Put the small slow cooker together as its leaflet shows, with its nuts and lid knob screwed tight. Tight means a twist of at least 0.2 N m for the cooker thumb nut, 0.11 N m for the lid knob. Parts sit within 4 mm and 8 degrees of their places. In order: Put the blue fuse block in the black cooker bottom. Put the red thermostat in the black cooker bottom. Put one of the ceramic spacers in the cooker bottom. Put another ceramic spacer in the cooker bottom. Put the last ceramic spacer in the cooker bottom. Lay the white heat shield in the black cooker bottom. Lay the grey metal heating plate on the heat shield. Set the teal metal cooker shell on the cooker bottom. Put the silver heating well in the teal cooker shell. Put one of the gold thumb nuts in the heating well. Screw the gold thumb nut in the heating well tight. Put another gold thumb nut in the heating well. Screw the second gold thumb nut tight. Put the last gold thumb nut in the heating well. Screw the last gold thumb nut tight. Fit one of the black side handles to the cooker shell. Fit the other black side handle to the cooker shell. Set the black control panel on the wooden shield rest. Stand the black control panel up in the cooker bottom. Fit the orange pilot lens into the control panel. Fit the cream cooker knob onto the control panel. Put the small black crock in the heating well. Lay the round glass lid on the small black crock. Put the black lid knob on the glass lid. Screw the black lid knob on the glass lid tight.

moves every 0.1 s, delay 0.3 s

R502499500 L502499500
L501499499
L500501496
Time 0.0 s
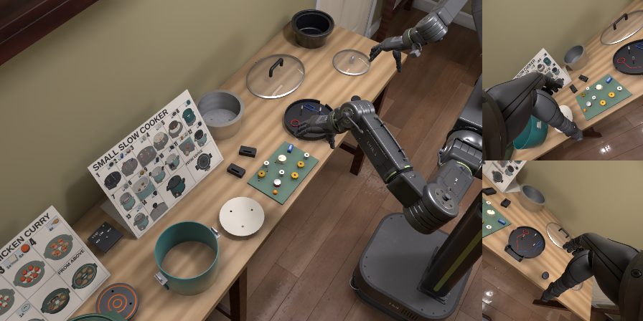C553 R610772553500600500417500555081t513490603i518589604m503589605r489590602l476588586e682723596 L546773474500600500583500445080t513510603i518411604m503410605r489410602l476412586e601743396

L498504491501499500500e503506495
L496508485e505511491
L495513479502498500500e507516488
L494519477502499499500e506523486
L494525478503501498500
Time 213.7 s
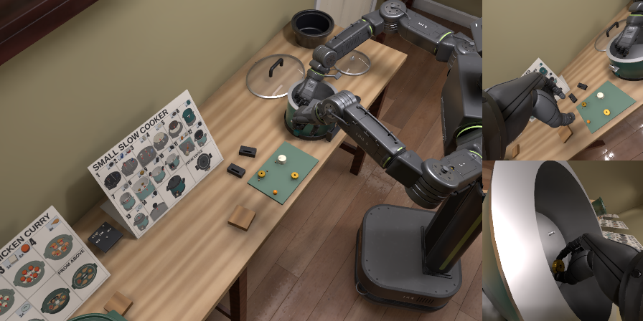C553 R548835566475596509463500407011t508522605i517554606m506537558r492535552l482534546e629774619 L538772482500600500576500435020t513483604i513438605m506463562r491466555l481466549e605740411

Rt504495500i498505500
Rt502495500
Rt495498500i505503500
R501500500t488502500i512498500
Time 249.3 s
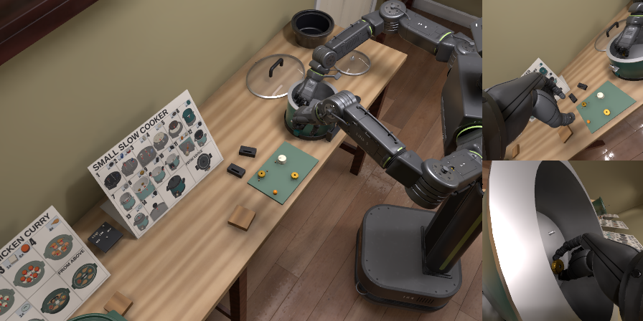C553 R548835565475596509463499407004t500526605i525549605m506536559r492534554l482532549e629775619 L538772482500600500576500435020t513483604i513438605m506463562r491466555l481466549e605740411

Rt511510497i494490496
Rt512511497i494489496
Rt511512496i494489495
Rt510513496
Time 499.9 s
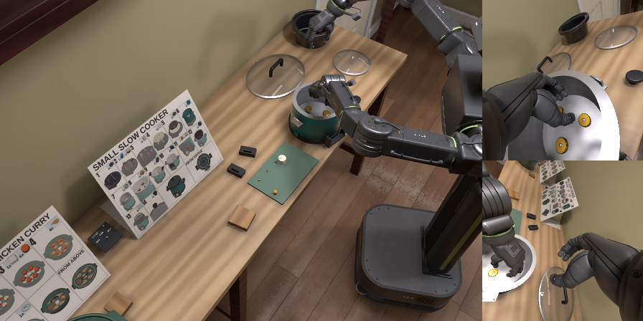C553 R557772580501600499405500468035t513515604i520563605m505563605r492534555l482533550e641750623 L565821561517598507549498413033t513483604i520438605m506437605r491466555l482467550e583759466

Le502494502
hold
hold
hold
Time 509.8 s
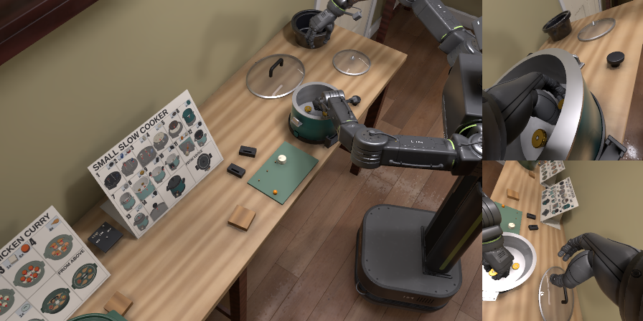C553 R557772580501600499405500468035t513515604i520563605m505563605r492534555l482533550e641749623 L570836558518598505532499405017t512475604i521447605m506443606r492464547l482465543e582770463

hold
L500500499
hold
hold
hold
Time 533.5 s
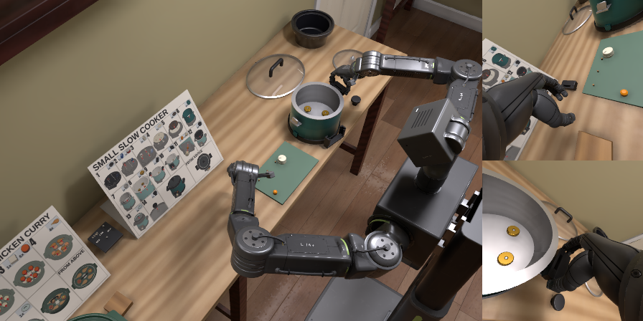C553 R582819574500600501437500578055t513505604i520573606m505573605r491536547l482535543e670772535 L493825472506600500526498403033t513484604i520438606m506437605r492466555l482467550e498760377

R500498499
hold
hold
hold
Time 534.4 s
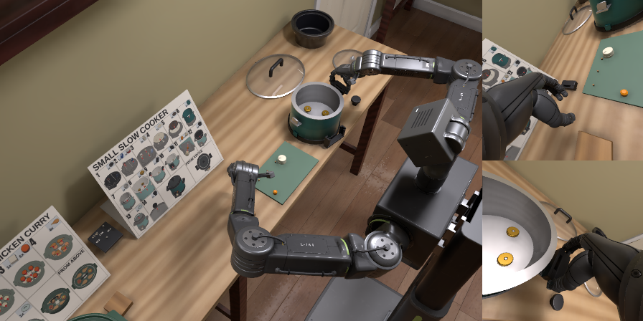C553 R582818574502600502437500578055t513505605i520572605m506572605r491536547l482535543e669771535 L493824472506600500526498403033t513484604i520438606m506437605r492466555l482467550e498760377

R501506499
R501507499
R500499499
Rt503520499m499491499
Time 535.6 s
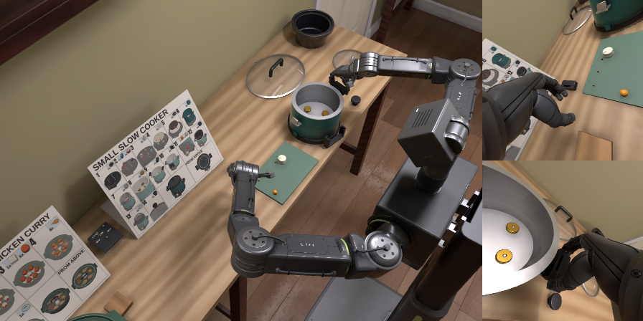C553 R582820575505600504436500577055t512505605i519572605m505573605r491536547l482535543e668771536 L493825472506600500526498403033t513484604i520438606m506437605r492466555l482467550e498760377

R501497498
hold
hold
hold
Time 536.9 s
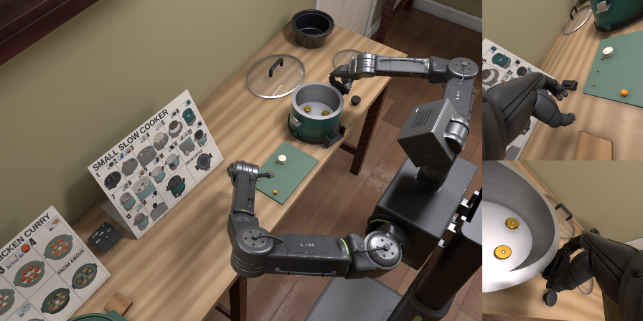C553 R582820574513599509436502577055t513505605i519572605m505572605r491536547l482535543e666771536 L493825472506600500526498403033t513484604i520438606m506437605r492466555l482467550e498760377

R500508498
R500506498
R501506498
R501506499
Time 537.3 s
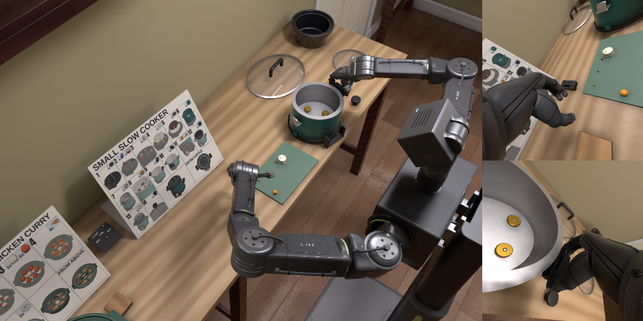C553 R582822574513599509436502577055t513505605i519572605m505573605r491536547l482535543e666772537 L493825472506600500526498403033t513484604i520438606m506437605r492466555l482467550e498760377

hold
hold
hold
hold
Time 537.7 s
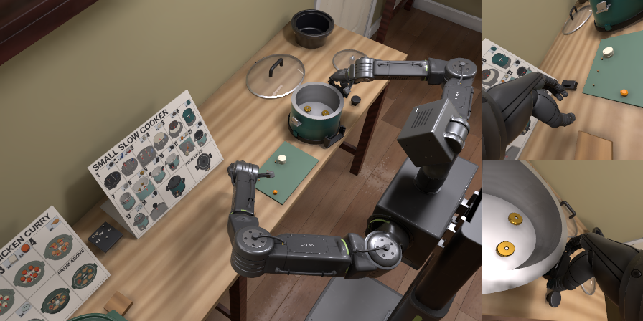C553 R582824574513599509436502577055t513505605i519572605m505573605r491536547l482535543e666772537 L493825472506600500526498403033t513484604i520438606m506437605r492466555l482467550e498760377

hold
hold
R501500499
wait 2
Rt500510500i500495500m500496500
Rt500499500i500499500m500499500
Ri500501500m500501500
Rt500499500i500501500m500502500
Rt500498500i500502500m500502500
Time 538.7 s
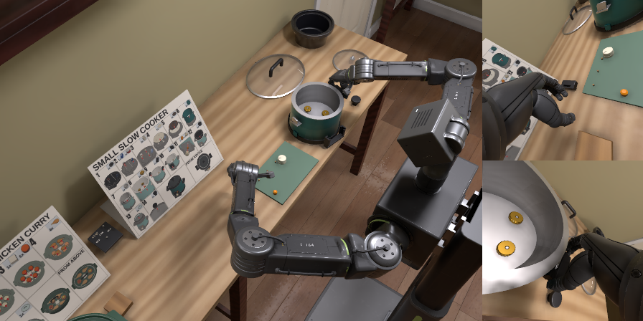C553 R582824574513599509436501577056t513504605i519573605m505573606r491536547l482535543e666772537 L493825472506600500526498403033t513484604i520438606m506437605r492466555l482467550e498760377

Rt500498500i500503500m500503500
Rt500494500i500508500m500507500r500499503l500500501
Ri500506500l500498504
Rr501498504l500499503
Rr500499504l501498503
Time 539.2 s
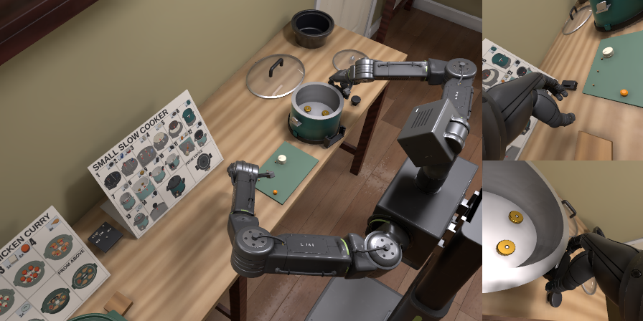C553 R583825574513599509436502577065t513500605i520578605m505578606r491536548l482535543e666772537 L493825472506600500526498403033t513484604i520438606m506437605r492466555l482467550e498760377

Rr500500503l501499503
Rt499500500r500500503
hold
Rr500500502l500500501
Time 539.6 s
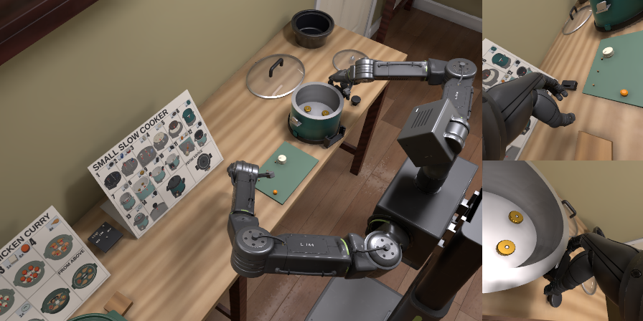C553 R582825574513599509436502577072t513497605i520581605m505582606r492534553l482533547e666772537 L493825472506600500526498403033t513484604i520438606m506437605r492466555l482467550e498760377

R500492498l500500501 L500499498
R500479498r500500501 L499499497500499500500
R494465493 L497499495
R484453485499499500500 L496499494500498501500
R471450475499497501500 L495499493
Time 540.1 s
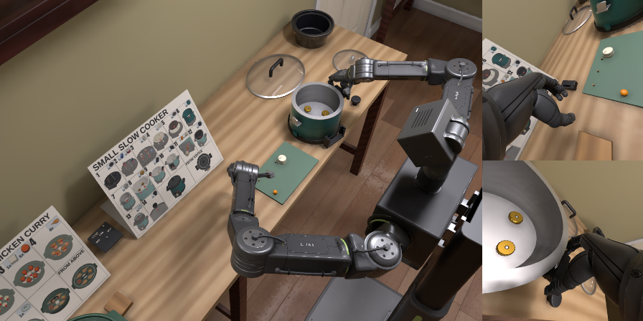C553 R582823574513599509436501577072t512497605i520581605m505582606r492534555l482532550e666772537 L493824472506600500526498403033t513484604i520438606m506437605r492466555l482467550e498760377

R460455467498495501500 L493499492500498501500
R452465462498493502500e463483511 L492498491500498501500
R447477459497491503500 L491498490500498501500
R444489457497490504500 L491498489500498501500
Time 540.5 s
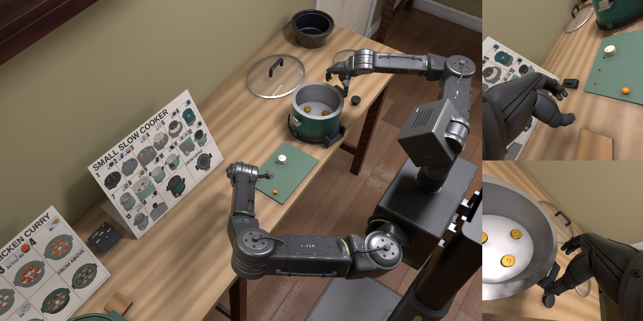C553 R575809568512599509434502575072t512497605i520582605m505582606r492534555l482532550e661769538 L491824470505600500528498404033t513484604i520438606m506437605r492466555l482467550e498760375

R444501457496490504500 L490498488500497501500
R444511456496490504500 L489497488500497501500
R445518456496491504500 L489497487500497501500
R446521456497492504500 L489497487500497501500
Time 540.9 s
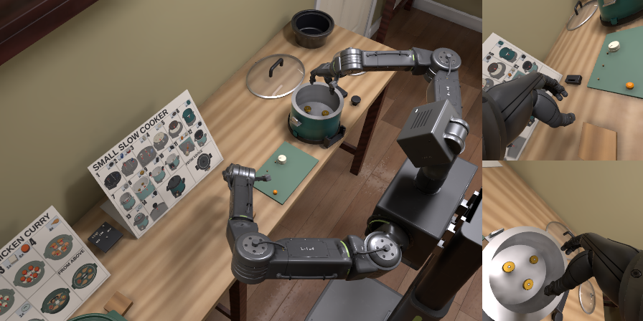C553 R558803556509599507427502568072t512497605i520582605m505582606r492534555l482532550e647765542 L488824467504600500530498405033t513484604i520438606m506437605r492466555l482467550e498760372

R447524456497494503500 L489498487500497501500e501499492
R448525456498495503500 L488498487500497501500e501498493
R448526455498495502500 L489498487500497501500
R448526455499495503500 L489497488500497501500
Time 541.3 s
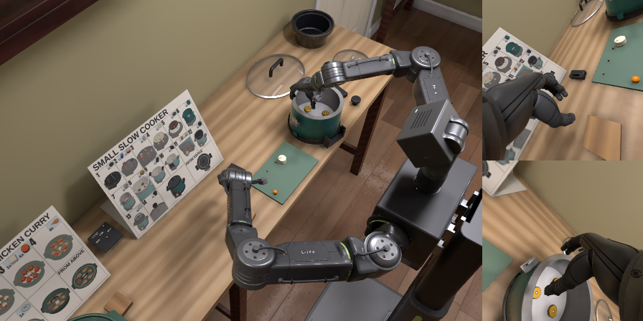C553 R540810542505600503421502561072t512497605i520582605m505582606r492534555l482532550e631765543 L484823463503600500534499406033t513484604i520438606m506437605r492466555l482467550e498761369

R448527454499496502500e441511485 L490497488500497501500
R449527454499497502500e441513481 L490497489
R449527455499497502500e442512477 L491498490500498501500
R450529455499497502500 L492498491500498501500
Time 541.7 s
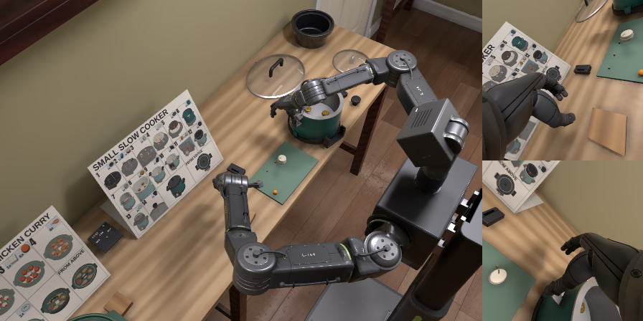C553 R524818528503600502418502557072t512497605i520582605m505582606r492534555l482532550e613768540 L480823460502600500537499407033t513484604i520438606m506437605r492466555l482467550e499760366

R450529456 L494499492500498502500
R451531456499498502500 L495498493500498501500
R452531456499498502500 L496498494500498501500
R459531462e458521463 L497498496
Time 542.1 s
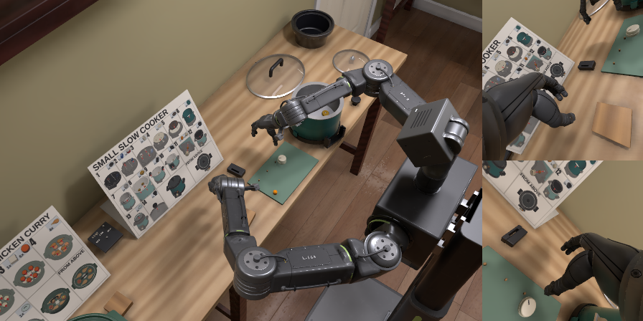C553 R507827514503600501416502554072t512497605i520582605m505582606r492534555l482532550e595772532 L477822457501600500539500408033t513484604i520438606m506437605r492466555l482467550e499760363

R470529472e470518470 L498499497
R482523483e481514479 L499499498500499501500
Re491509489
hold
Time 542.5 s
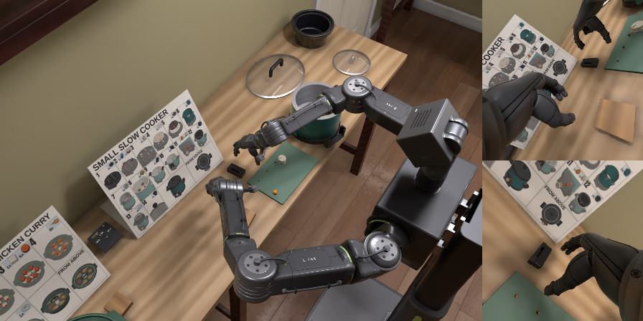C553 R493837501502600500415502553072t512497605i520582605m505582606r492534555l482532550e581779520 L475822455501600500540500408033t513484604i520438606m506437605r492466555l482467550e500760362

hold
hold
hold
hold
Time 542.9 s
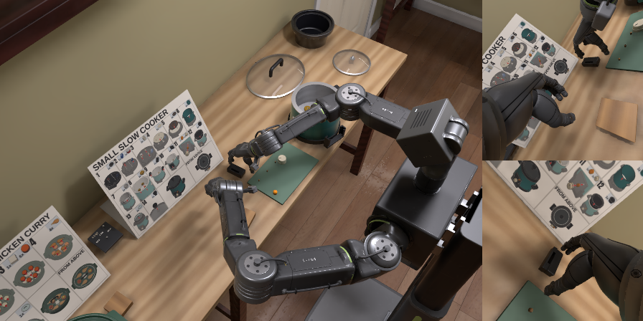C553 R491840499501600500415501553072t512497605i520582605m505582606r492534555l482532550e579781518 L475822455500600500541500409033t513484604i520438606m506437605r492466555l482467550e500760362

hold
R502499501 L503499501
R502499502
hold
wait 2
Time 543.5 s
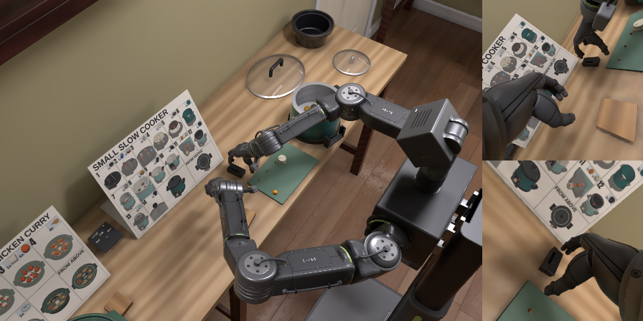C553 R491840499501600500415501553072t512497605i520582605m505582606r492534555l482532550e579781518 L475822455500600500541500409033t513484604i520438606m506437605r492466555l482467550e500760362

R495504502500499501500
R489509505
R487515505
R490517505
R495517502
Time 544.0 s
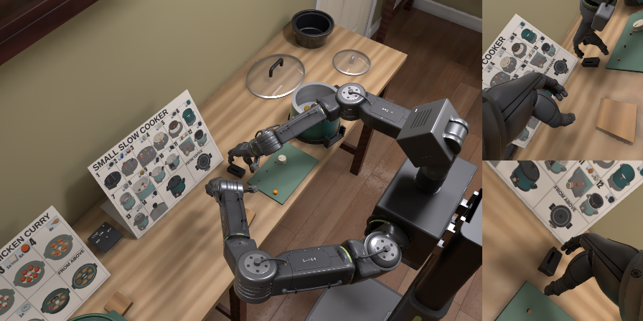C553 R490841500501600500415501553072t512497605i520582605m505582606r492534555l482532550e578781517 L475822455500600500541500409033t513484604i520438606m506437605r492466555l482467550e500760362

R499515501501500501500
R500510500
hold
hold
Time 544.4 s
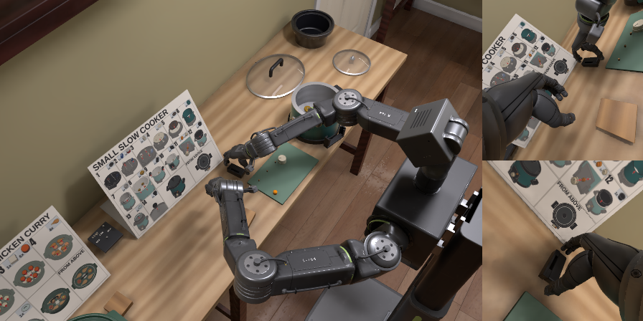C553 R486846501501600500415501552072t512497605i520582605m505582606r492534555l482532550e577785514 L475822455500600500541500409033t513484604i520438606m506437605r492466555l482467550e500760362

hold
hold
Rt500502500i500496500m500498500
Rt500504500i500494500m500496500
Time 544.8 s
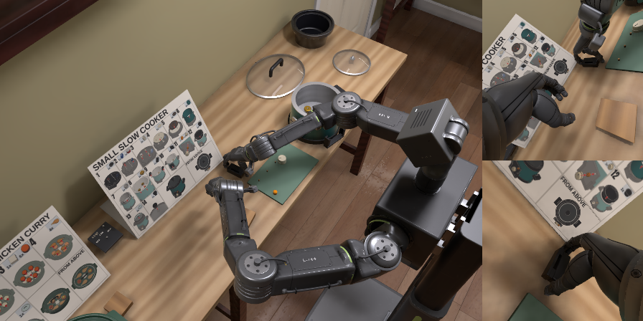C553 R486848501500600501415500552072t512497605i520582605m505582606r492534555l482532550e576786514 L475822455500600500541500409033t513484604i520438606m506437605r492466555l482467550e500760362

Rt500504500i500494500m500496500
Rt500504500i500494500m500496500
Rt500504500i500494500m500495500
Rt500504500i500494500
Rt500499500i500499500m500495500
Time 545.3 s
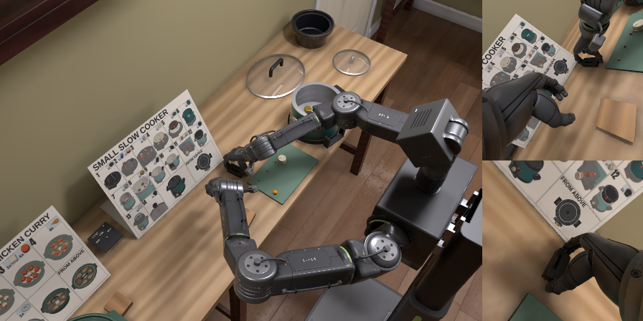C553 R486848501500600501415500552062t512501605i520575605m505578606r492534555l482532550e576786514 L475822455500600500541500409033t513484604i520438606m506437605r492466555l482467550e500760362

Rm500495500
Rm500495500
Ri500499500m501500500
Rt500508500i500496500m500498499
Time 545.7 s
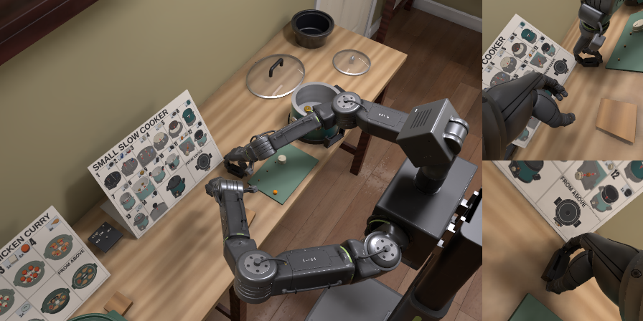C553 R486848501500600501415500552059t512501605i520572605m505572606r492534555l482532550e576786514 L475822455500600500541500409033t513484604i520438606m506437605r492466555l482467550e500760362

Rt501516500i500492500m500495499r500500497l501501498
Rt501520499i500491499m500491498
Rt501518500i499490500
Rt501519499i499489499m500489498r500500498l500500498
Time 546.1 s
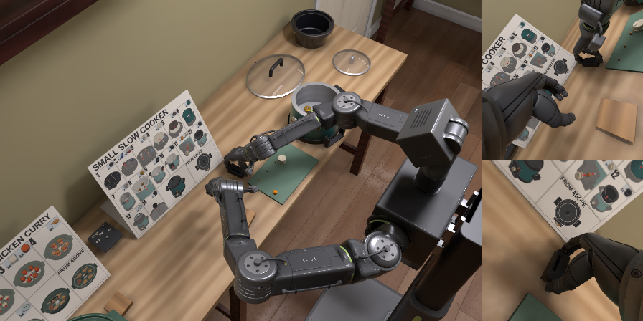C553 R486848501500600501415500552056t512502605i520571605m505571605r492534555l482533549e576786514 L475822455500600500541500409033t513484604i520438606m506437605r492466555l482467550e500760362

R502497500r500500498 L501500499
R504487499500497500500r500500498l500500498 L501500496
R507477497500494500500 L500501492500499500500
R514475491500487500500m500491498r500500498l500500498e513485517 L499501486
R522479486500481500500e517486521 L498502481499498500500
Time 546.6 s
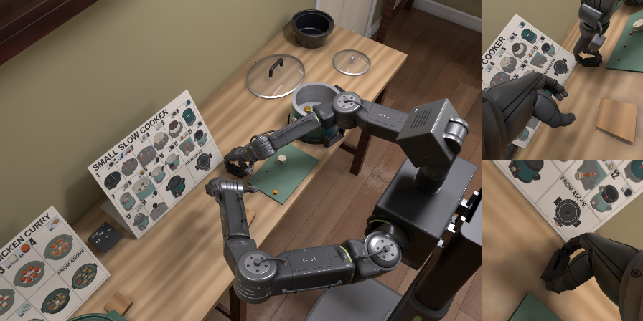C553 R486848501500600501415500552055t513503605i520570605m505570605r492534551l482533546e577785514 L475822455500600500541500409033t513484604i520438606m506437605r492466555l482467550e500760362

R528486481499476500500e522487524 L497503476
R532491479499474500500m499491499r500501498l500501499 L496504472500498500500
R533493478499474500500 L495504470500498500500
R534494477499474500500 L495504469500498500500
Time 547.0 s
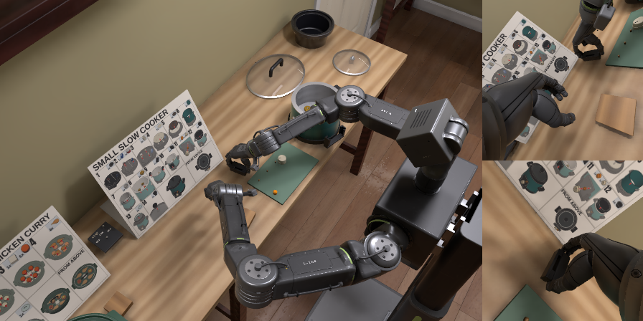C553 R490841498500600501408499540055t513503605i520570605m506570605r492534549l482533544e581781520 L475823451500600500542500409033t513484604i520438606m506437605r492466555l482467550e501761357

R534494477500474500500 L495504469500498500500
R534493477500473500500 L495504470500498500500
R533493477499473499500r499501499l500501499 L496504474
R531492479499474499500e517490512 L497503478499498500500
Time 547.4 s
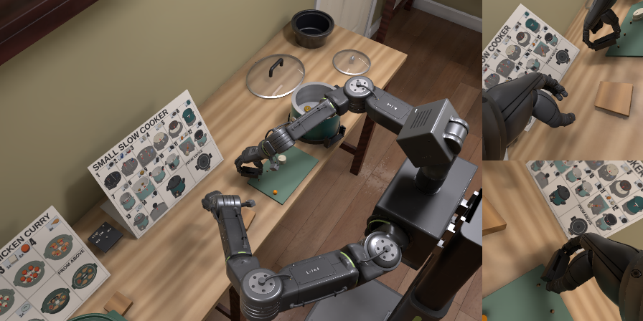C553 R500839491499600500401499513055t513503605i520570605m505570605r492535548l482534544e589779527 L473824441500600500544500410033t513484604i520438606m506437605r492466555l482467550e504764349

R526494483499478499500e513491509 L498502483
R519495488499483500500e509493506 L498501488
R511497493500489500500 L499501493
R506498497 L500500497
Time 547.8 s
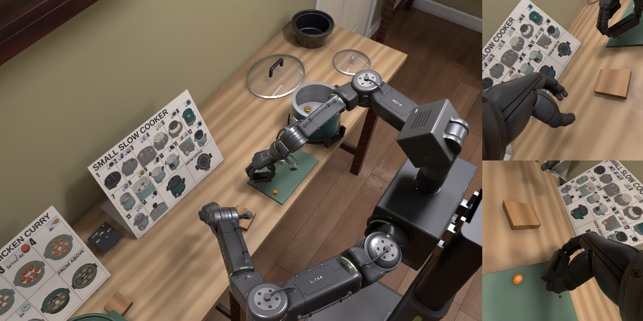C553 R510837485499600500401499484055t513503605i520570605m505570605r491536547l482535543e594776531 L471826433500600500546500411033t513484604i520438606m506437605r492466555l482467550e507766343

hold
hold
hold
hold
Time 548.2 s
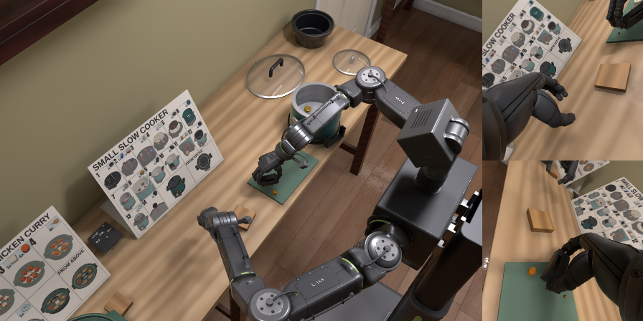C553 R513836482499600500404499472055t513503605i520570605m505570605r491536547l481535543e596775532 L470826430500600499546499411033t513484604i520438606m506437605r492466555l482467550e507766342

hold
B501498501
Rt500520499r500501500 B504493504
B509486509
R502500502499500500500 B515478514
B520471518
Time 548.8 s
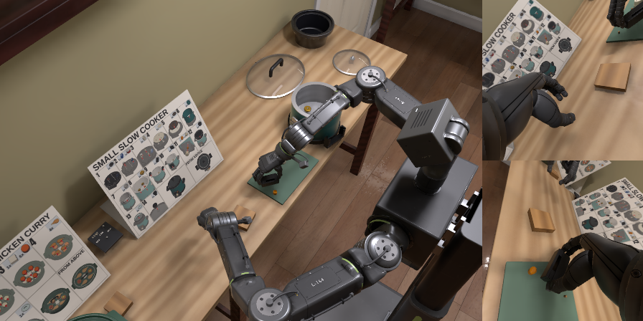C553 R513836482499600500404500472055t513503605i520570605m505570605r491536547l481535543e595775533 L470826430500600500546500411033t513484604i520438606m506437605r492466555l482467550e508766343

B525465523
B529459527
B532453530
B535449532
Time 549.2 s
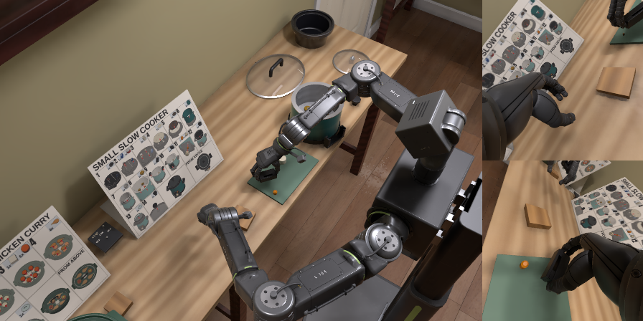C553 R511836490499600500405499468055t512503605i520570605m505570605r491536547l481535543e590775546 L470826436500600499550499414033t513484604i520438606m506437605r492466555l482467550e512766351

B538446535
R501499501 B540443537
B541441538
B542441538
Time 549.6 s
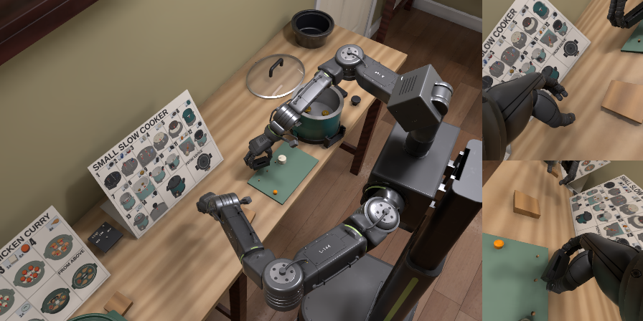C553 R504836504499600500409499459055t512503605i520570605m505570605r491536547l481535543e577775568 L469826447500600499558499418033t513484604i520438606m506437605r492466555l482467550e518766367

B542442538
B540443537
B538445535
B536448533
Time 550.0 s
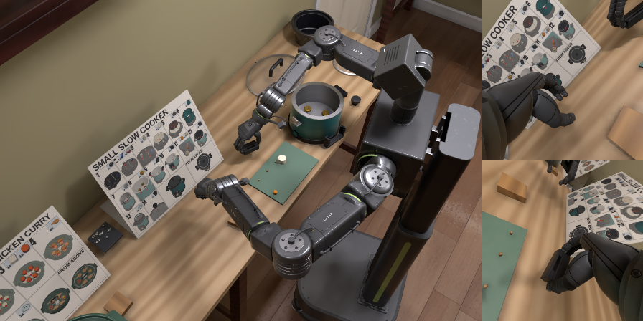C553 R494836521500600499414499449055t512503605i520570605m505570605r491536547l481535543e560775593 L465826461500600499567499425033t513484604i520438606m506437605r492466555l482467550e524766386

B533453530
B529458527
B525464524
L502499498 B521470520
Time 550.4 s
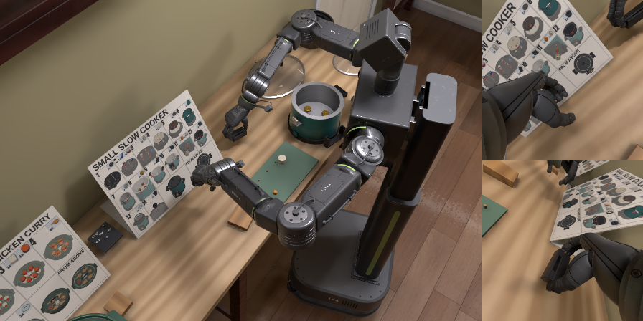C553 R484836536500600499419499441055t512503605i520570605m505570605r491536547l481535543e542775613 L461826473500600499574499433033t513484604i520438606m506437605r492466555l482467550e527766404

B516476515
B511484510
B505492505
hold
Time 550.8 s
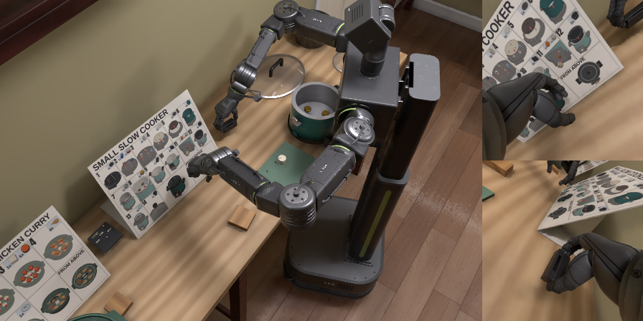C553 R476836545500600499423499436055t512503605i520570605m505570605r491536547l481535543e531775624 L458826480500600499578499438033t513484604i520438606m506437605r492466555l482467550e528766414

hold
hold
hold
hold
